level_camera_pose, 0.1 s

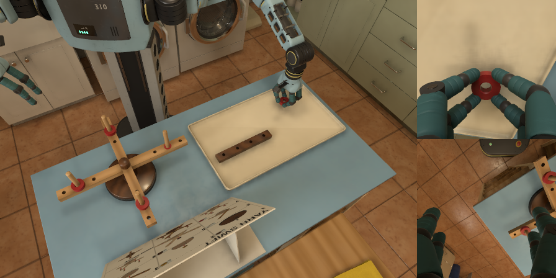R -527 582 526, 0 100 0, 100 0 -6, 112, tips 19 -66 131, 19 66 131, -19 66 131, -19 -66 131. L 298 846 741, 0 100 1, -66 0 75, 13, tips 19 14 130, 19 -16 130, -19 -15 130, -19 14 131. Base. Camera 1689, 0 83 55, 100 -1 0
R368646381500600500600500494112t500500500i500500500m500500500r500500500 L574711435500600501434500575013t500500500i500500500m500500500r500500500 B500500500

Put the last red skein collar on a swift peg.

L574709435500600501434500575000t499490496i500519492m500517492r500481491
